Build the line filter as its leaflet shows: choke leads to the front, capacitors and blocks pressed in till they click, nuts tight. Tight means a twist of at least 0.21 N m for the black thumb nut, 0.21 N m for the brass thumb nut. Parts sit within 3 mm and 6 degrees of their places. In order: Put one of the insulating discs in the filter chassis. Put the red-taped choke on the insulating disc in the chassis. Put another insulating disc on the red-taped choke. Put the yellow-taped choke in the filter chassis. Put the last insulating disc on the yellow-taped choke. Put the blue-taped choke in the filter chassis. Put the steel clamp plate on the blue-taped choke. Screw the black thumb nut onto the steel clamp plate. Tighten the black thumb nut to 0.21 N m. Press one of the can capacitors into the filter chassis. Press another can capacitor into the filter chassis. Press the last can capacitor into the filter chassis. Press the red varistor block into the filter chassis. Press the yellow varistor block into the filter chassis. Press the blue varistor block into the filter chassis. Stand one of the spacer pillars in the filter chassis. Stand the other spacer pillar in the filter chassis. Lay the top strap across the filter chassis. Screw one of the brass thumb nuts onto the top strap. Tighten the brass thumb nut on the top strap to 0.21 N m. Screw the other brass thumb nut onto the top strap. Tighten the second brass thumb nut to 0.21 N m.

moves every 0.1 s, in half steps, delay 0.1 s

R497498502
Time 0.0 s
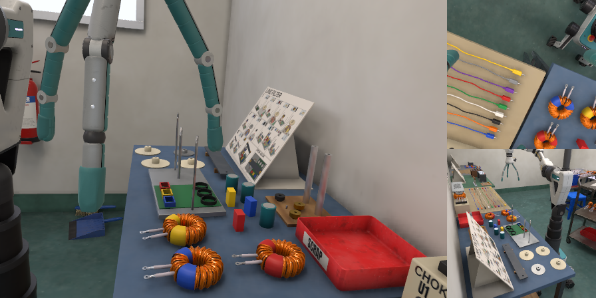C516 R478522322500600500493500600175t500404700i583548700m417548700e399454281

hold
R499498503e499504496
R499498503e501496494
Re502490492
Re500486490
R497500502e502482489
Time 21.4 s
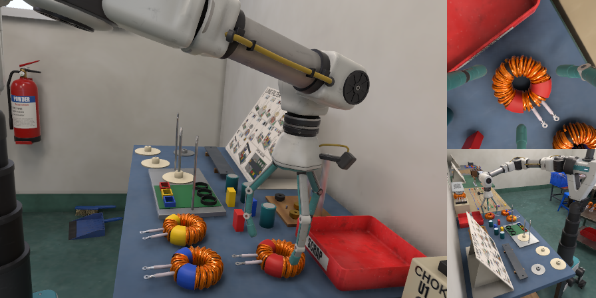C516 R533580388500600500419500441103t500442699i550529699m450529699e459482345

R496542501
R494536499
R494526499
R496514501
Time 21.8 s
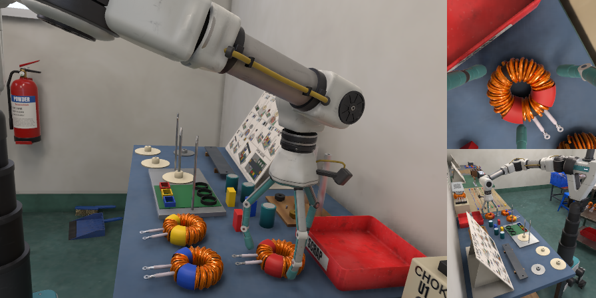C516 R533586388499600500420500440104t500442699i550529699m450529699e459484346

R496506501
hold
hold
hold
hold
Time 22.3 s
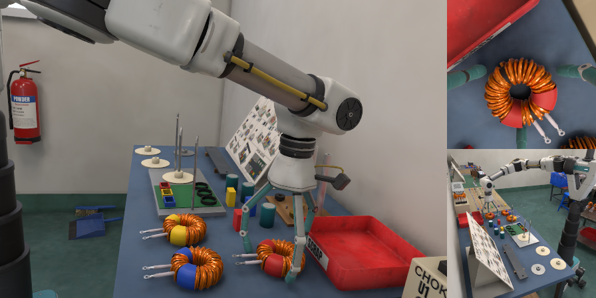C516 R533588388499600500420500440104t500442699i550529699m450529699e459485346

hold
hold
R498494501
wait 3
R497498502t500503500i497498500m503498500
Rt500509500i493496500m508496500
R497500502t500512500i489494500m511494500
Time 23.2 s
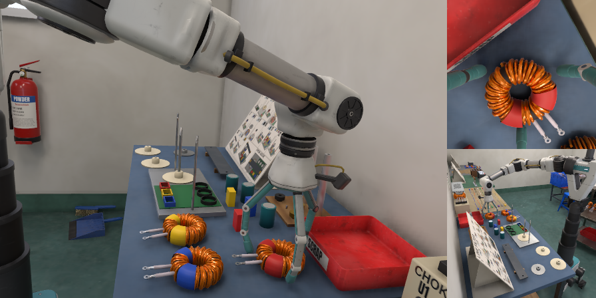C516 R533588388500600500420500440102t500443699i550529699m450529699e459485346

Rt500512500i490494500m510494500
Rt500509499i489494499m512492499
Rt500522497i473484495m529482495
Rt500535493i457475488m544473488
Rt500536492i456475488m545472487
R496494501m544472487
R496488501
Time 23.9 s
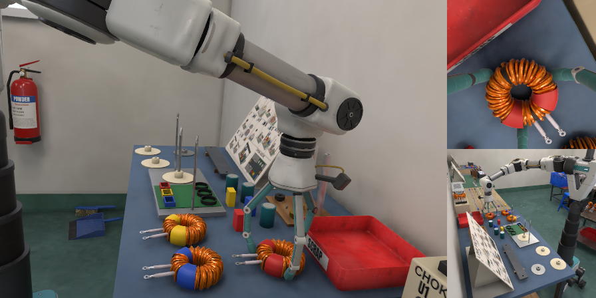C516 R533588388499600500420500440085t500452699i542524699m458526699e460485346

R494474502m544471487
R494456509t500534493
R488438532
R478426559
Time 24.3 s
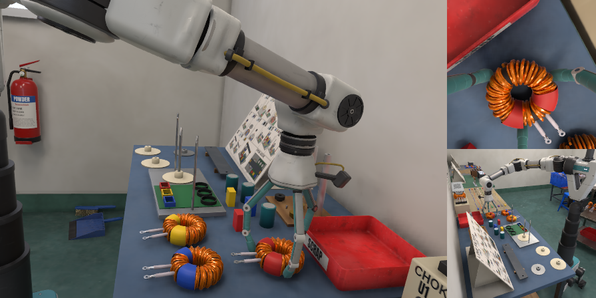C516 R533586388499600500420500440084t500452699i541525699m457526699e459484346

R467424589
R458424607
R456428623
R458428629500498500500
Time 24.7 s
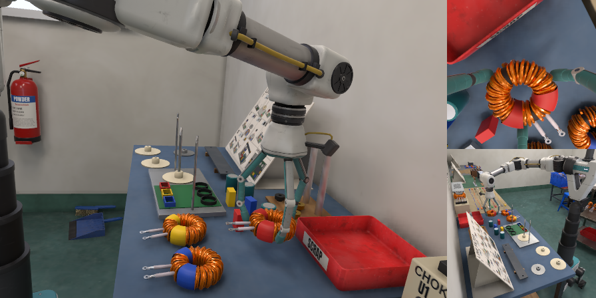C516 R529576400500600500420500440084t500452699i541525699m457526699e460482346

R460430635i458474488m544470487e539490549
R457432635e540490555
R455434631500496500500e543492562
R452434631e541490562
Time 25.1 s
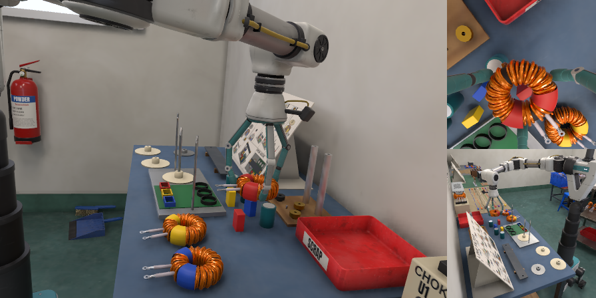C516 R522565422500600500420500439084t500452699i541525699m457526699e466481354

R446438625500496500500e538488561
R438438621501496502500
R426442615m543469487
R414444608
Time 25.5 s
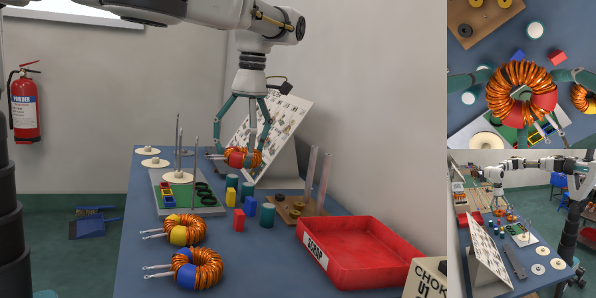C516 R514556443500600500422500438084t500452698i541525699m457526699e473479365

R404448601500498500500
R400448594
R396450589500498500500
R398452588
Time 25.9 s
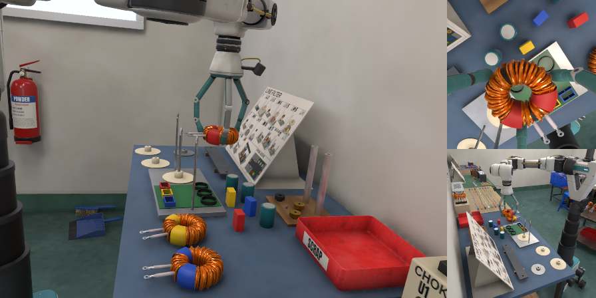C516 R500548461500600500423500437084t500451698i540524699m457525699e477477375

R397454586500498500500e521486568
R399454582e519484570
R413464570e515486560
R432478552e510494549
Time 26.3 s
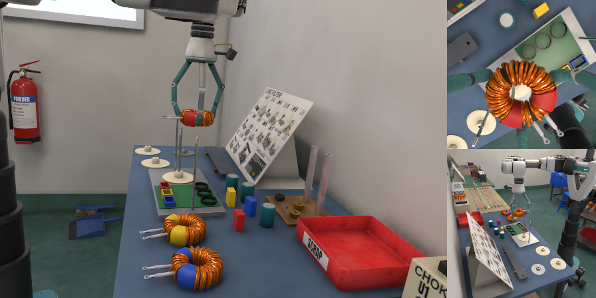C516 R483541475500600500423500436084t500451698i540524699m457525699e481475387

R457498532e505502528
R474514518501498502500e501510509
R486516507i460474488m544469487
hold
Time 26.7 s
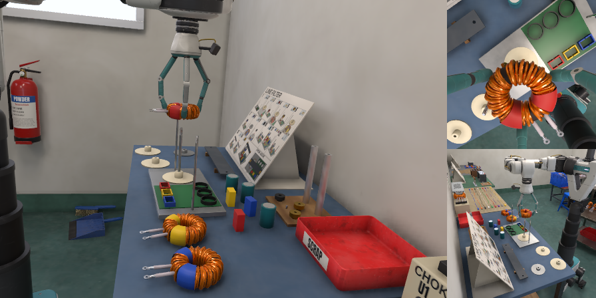C516 R475540482500600500423500436084t500451698i540524699m457525699e483475394

R496500501
hold
hold
hold
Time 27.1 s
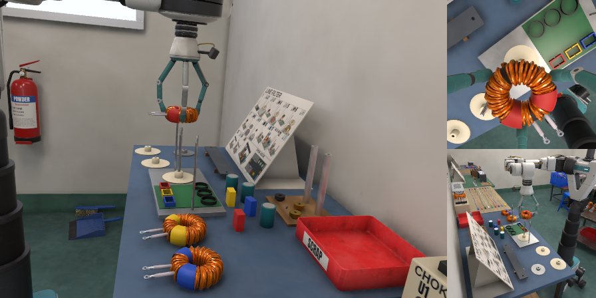C516 R474542482500600501424500435084t500451698i540524699m457525699e483476394

R500514500498498501500
R502538499
R500570500497498502500i461474488m543468486
R497592502
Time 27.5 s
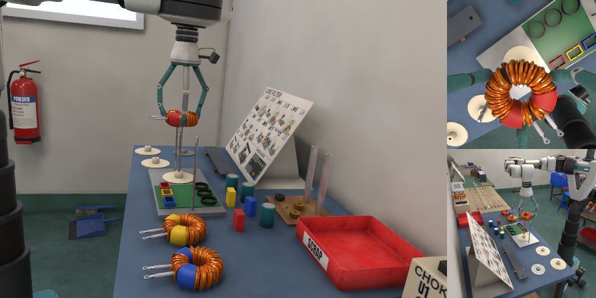C516 R475546482499600500424499435084t500451698i540524699m457525699e483477394

R496612501
R497620502
R496618498502500499500
R495608496
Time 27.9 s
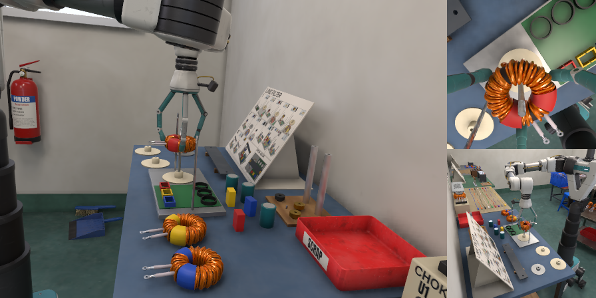C516 R475566482498600499425498434084t500451698i540524699m457525699e482485395

R493588497e493538497
R493568500e496528501
R497542502e497518502
R498526501e497512499
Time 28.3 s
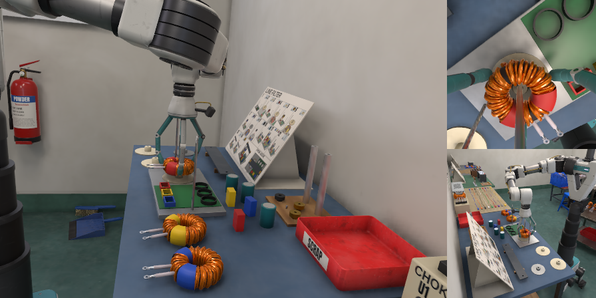C516 R474580482498600499424498434084t500451698i540524699m457525699e481493395

R498512501t499535494i462475489e498508497
R498506501e499504498
R498502501
hold
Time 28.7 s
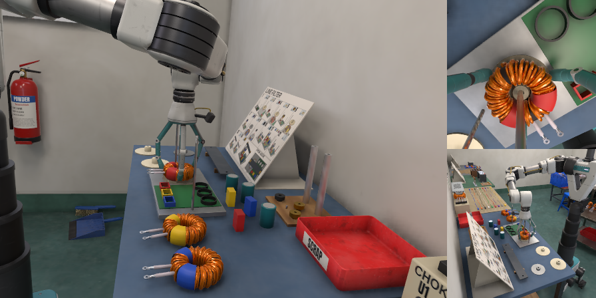C516 R474584482499600500424499435084t500451698i540524699m457525699e481494396

hold
R498504501t499527496i471481493m533475492
R499502503t500509499i490493499m511491499
Rt500499500i501500500m499500500
Rt500499500i501500500m499500500
R498502501t500498500i501500500m499500500
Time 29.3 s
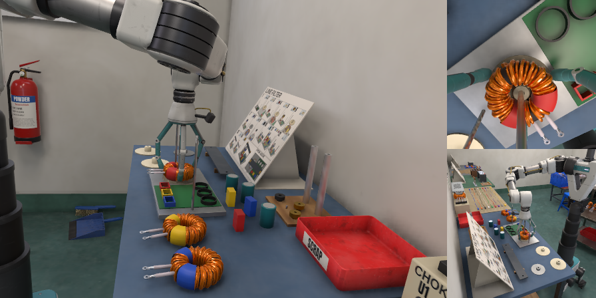C516 R475584482499600500424499435088t500450698i542525699m455527699e481494396

R497498499t500498500i501500500m499500500
R497484499t500495500i505503500m496502500
R495468503t500493501i509505500m493503500
R484446516i507503500m495502500
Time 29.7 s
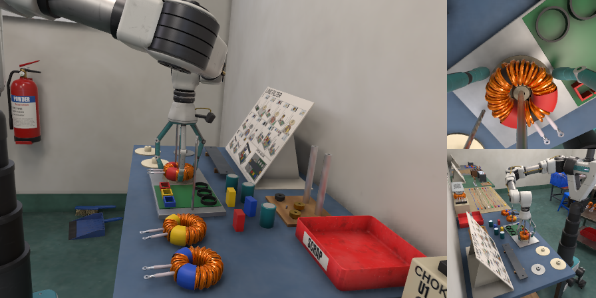C516 R475583482499600500424499435096t500446698i546527699m452528699e481494396

R471432532500502500500i503501500m499500500
R449430560500504500500
R432440581500506500500
R416460600
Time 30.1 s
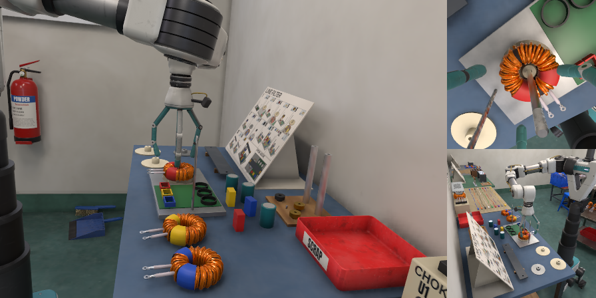C516 R470573488499600500424499436104t500442699i551529699m449529699e482491400

R414478611
R422500612501500497500
R434520612e482514617
R447540603502508499500
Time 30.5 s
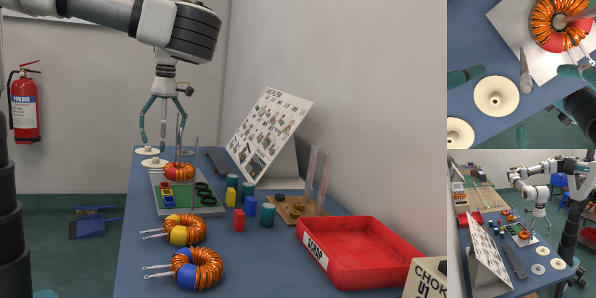C516 R457570506499600500423499437104t500442699i551529699m449529699e482491419

R458554590502516499500
R473558563502518499500
R482556534
R492536513502506499500
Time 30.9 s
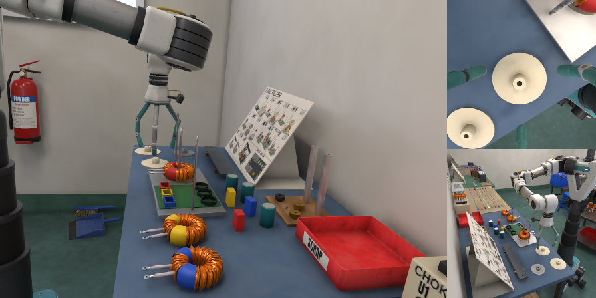C516 R450579520499600500418499443104t500442699i551529699m449529699e477496436

R495518503
hold
hold
hold
R499508498t500503500i497498500m503499500
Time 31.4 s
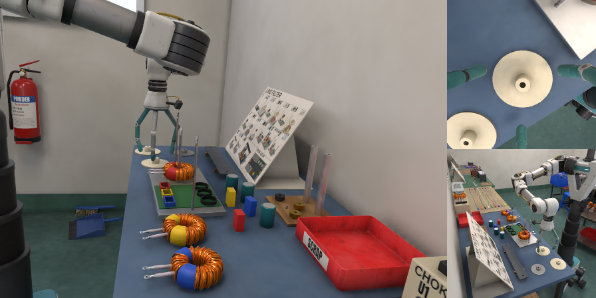C516 R450583521500600500417500444104t500442699i551529699m449529699e476499437

R501516497t500509500i493496500m508496500
R502522496t500512500i489494500m511494500
R502524496t500512500i489494500m510494500
R501520497t500512500i490494500m510494500
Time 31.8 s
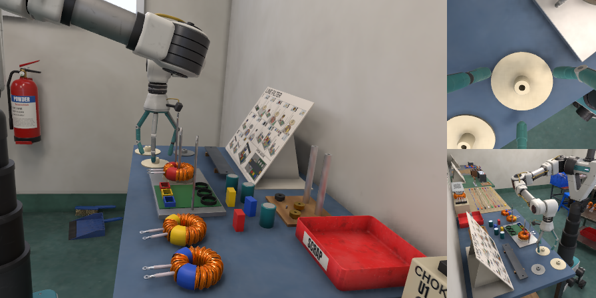C516 R450585521500600500417500444088t500450699i544525699m457525699e476500436

R499516498t500512500i490494500m510494500
R498510501t500512500i490494500m510494500
Rt500512500i490494500m510494500
Rt500512500i490494500m510494500
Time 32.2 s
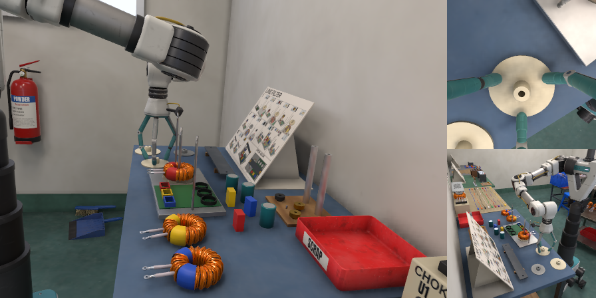C516 R451588520500600500417500444057t500466699i531518699m469518699e476501436

Rt500512500i490494500m510494500
Rt500512500i490494500m510494500
Rt500510500i490494500m510494500
Rt500505500i496498500m504497500
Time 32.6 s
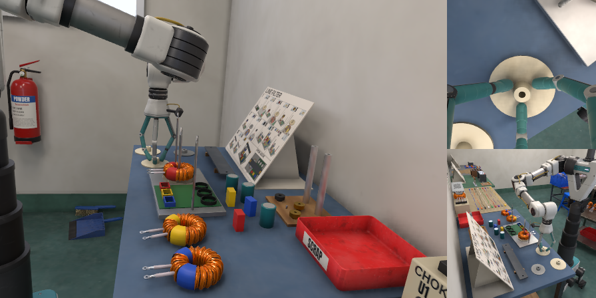C516 R451589520500600500417500444026t500483699i518510699m482510699e476501436

R497494499t500503499i497498499m503498499
R497482499t500508497i490494496m510494496
R498464497t500514495i482490493m517490493
R499436491t500515494i480488492m519489492
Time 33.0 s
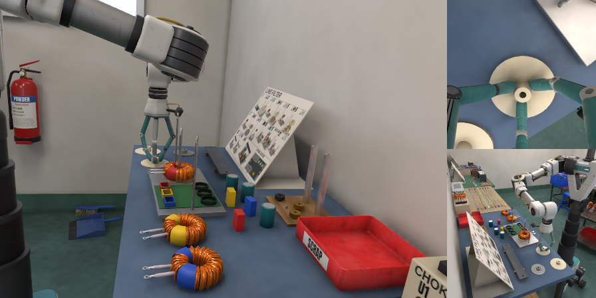C516 R451588520500600500417500444021t500485700i516509700m485509700e476501436

R497414482
R499396467
R501390448
R501392431t500513496
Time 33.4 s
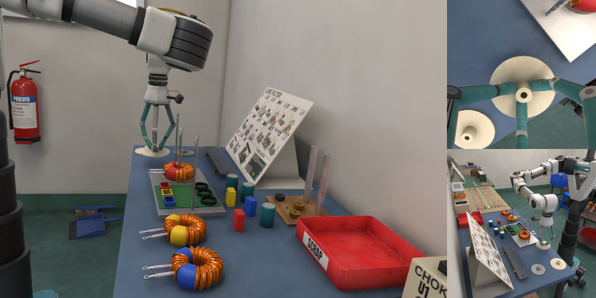C516 R451578518500600501417500444018t500487698i515509700m486508699e478495433

R500396420
R501398414
R506398413
R513398413
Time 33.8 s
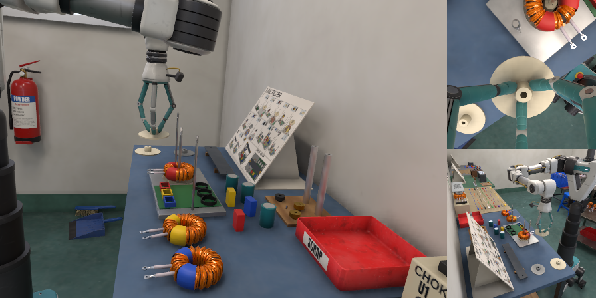C516 R452558505500600501417501444018t500487699i515509700m486508699e482486422

R519398416
R532410420
R546428429
R570456447
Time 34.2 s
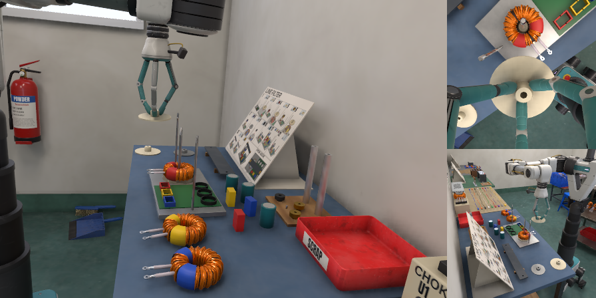C516 R455542491500600501417501444018t500487699i515509700m486508699e484478407

R587486464i480488491m519491493e495488440
R588514480e495500457
R574532490
R545540495
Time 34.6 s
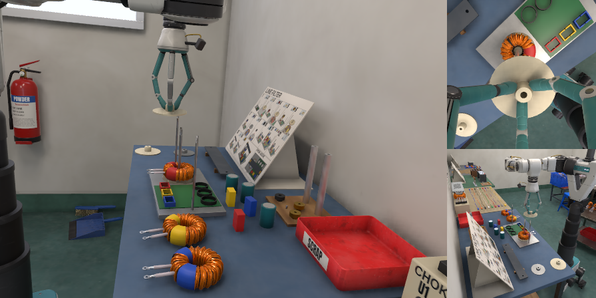C516 R468538483499600501417500444018t500487699i515509699m487509699e483476397

R522538497
R506526498i479489492m517489493
hold
hold
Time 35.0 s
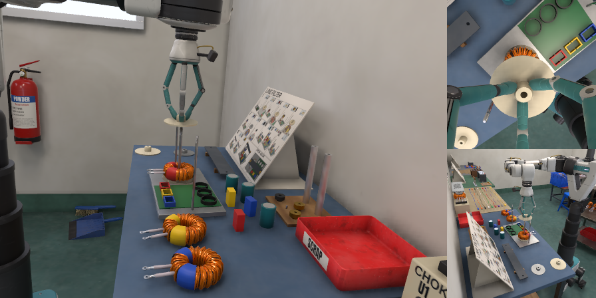C516 R474544482499600500417500444018t500487699i516508699m487509699e483478395

hold
hold
R497498502498500501500
R501500504494500502500
R502504506
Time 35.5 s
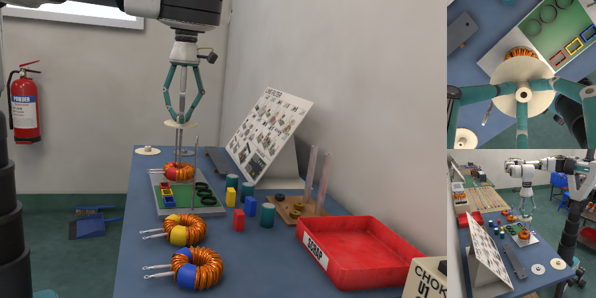C516 R474545482500600500417500444018t500487699i515509699m487509699e483479395

R502508506494500502500
R499508503
R497508502
R498508501t500512496i479489491
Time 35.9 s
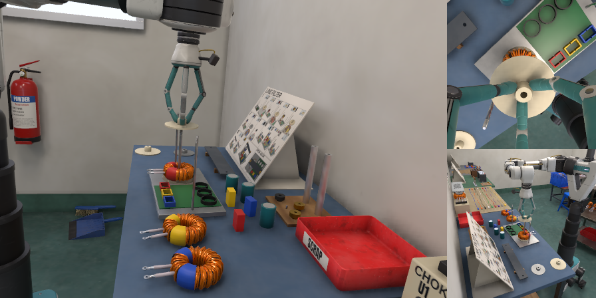C516 R475546483498600497417497444018t500487699i515509699m487509699e483479397

R498508501
R498506501
hold
hold
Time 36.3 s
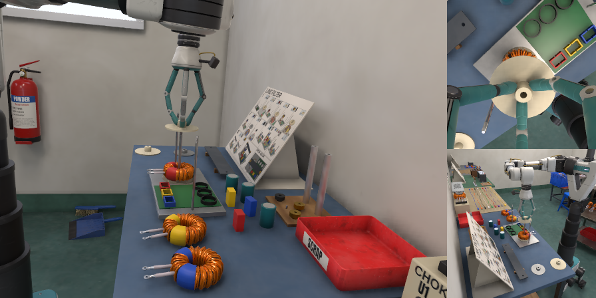C516 R475548483498600497417497444018t500487699i515509699m486508699e483480397

hold
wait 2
R497520499
R497544499
R494576499
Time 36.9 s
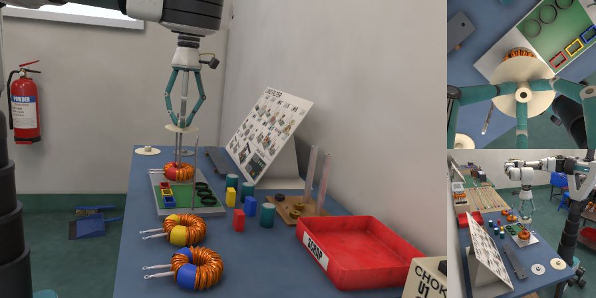C516 R475549483498600497417497444018t500487699i515509699m486508699e483480397

R496594501
R494604499
R496596498t501512496m518492493
R496576498502500499500
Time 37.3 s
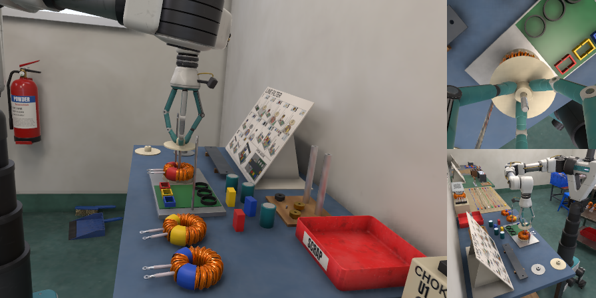C516 R475563483498600497417496444018t500487699i515509699m486508699e482487397

R496558498
R498534497
hold
hold
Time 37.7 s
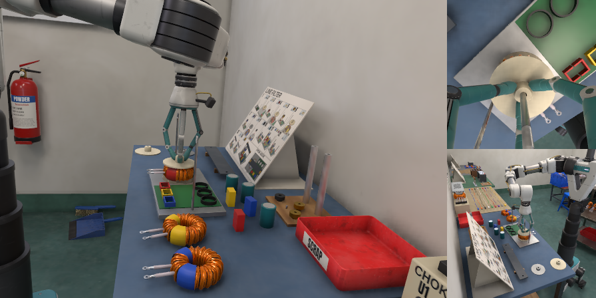C516 R475574483498600497417497444018t500487699i515509699m486508699e481492397

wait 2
R497498499t500506498i489494496m510496497
R499500498t500499500i500500501m501500500
Ri501501500m499500500
R499496498t500499500i501501500m499501500
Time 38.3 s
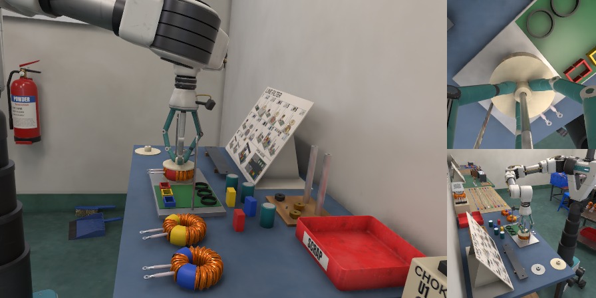C516 R475575483498600498417497444019t500486699i515509699m486508699e481492397

R499486491t500499500i502501500m499501500
R499474481t500498500i502501500m499502500
R501468453t500490500i507504500m494505500
R506468425502502499500t500482500i512507500m488508499e487476419
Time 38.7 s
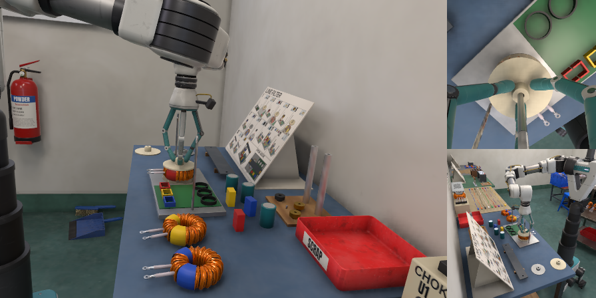C516 R475574481498600497417497444026t500483699i517510700m482510700e481492395

R510476396t500479500i515509500m484510499e477476389
R514484380t500483500i515509500m485509500e468474376
R516490372500502500500t500486500i515509500m486508500
R516492372500502500500t500486500i515509500m487507500
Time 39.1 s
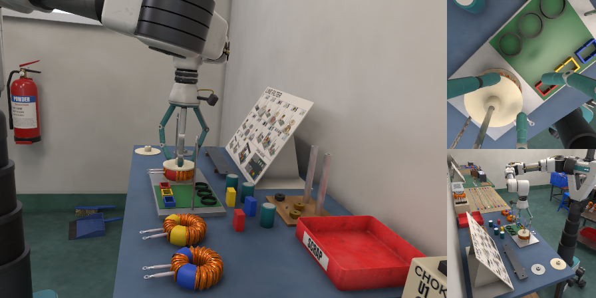C516 R477570466499600498417498445067t500459699i533520700m465520699e478488380

R515494370500502500500t500484500i515509500m486508500
R515494370502502499500t500484500i515508500m485508500
R518494368t500484500i515508500m485509500
R520494367t500484500i515508500m485508500
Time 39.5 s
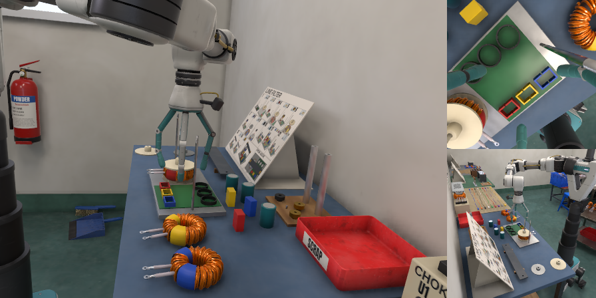C516 R480569445499600499416499446109t500439699i553531700m448530699e469484359

R521498369500502500500t500487500i511506500m489506500
R519502373500502500500
R518516385
R515530402502500499500
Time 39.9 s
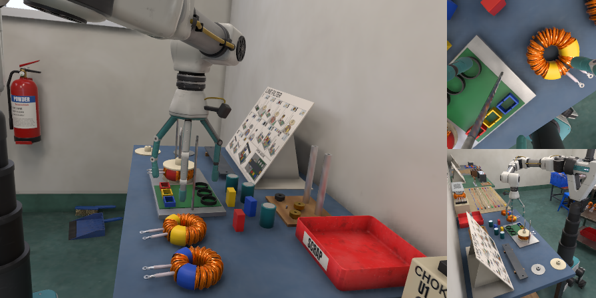C516 R484569423499600500416499446144t500422699i568539700m432539700e455480341

R511546432
R506548459
R500536483
hold
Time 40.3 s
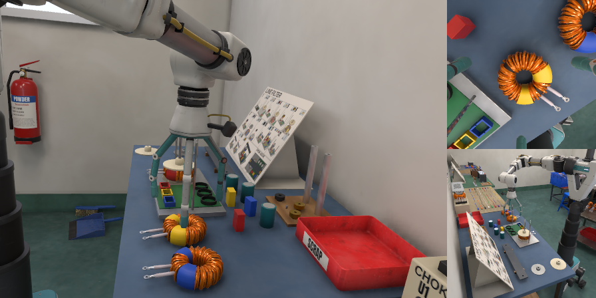C516 R486576409499600501416500446145t500421699i569539700m432539700e447478334

hold
hold
hold
R497514502t500506500i496498500m505497500
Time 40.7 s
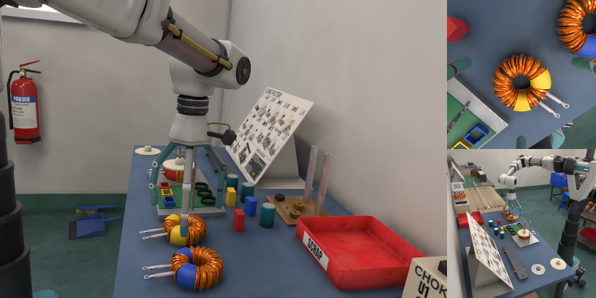C516 R486578408500600501416500446145t500421699i569539700m432539700e447479333

R494528502t500511500i491495500m510495500
R494540502500498500500t500512500i491495500m510494500
R497542502t500512500i491495500m510494500
R498538501t500512500i491495500m510494500
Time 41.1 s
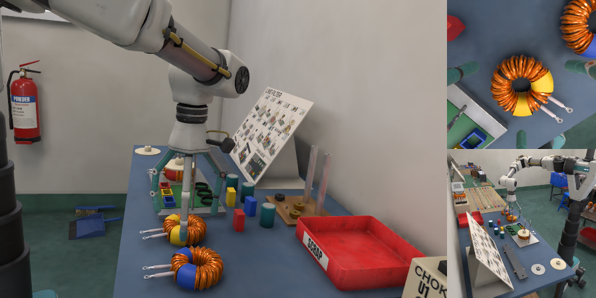C516 R486583409500600501416500446122t500433699i560534700m442533699e448480334

R498528501t500512500i491495500m511494500
R497516499t500512500i490495500m511494500
Rt500512500i490494500m511494500
Rt500505500i490494500m509495500
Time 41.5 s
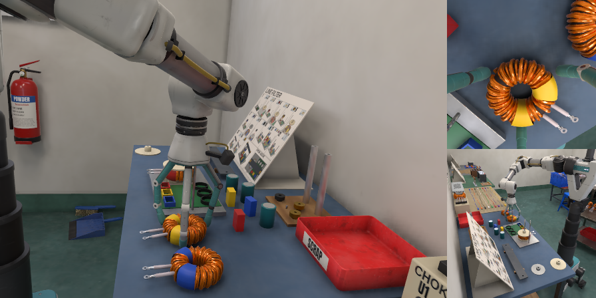C516 R486588408499600501416500446092t500449699i548528700m456526699e449481335

Rt500501500i497498500m501500500
Rt500514498i485491498m516490498
Rt500528495i469482493m533480492
Rt500539491i456474487m546473486
Rt500537492i457474488
R497494499i457473488
R496490501
R496474501
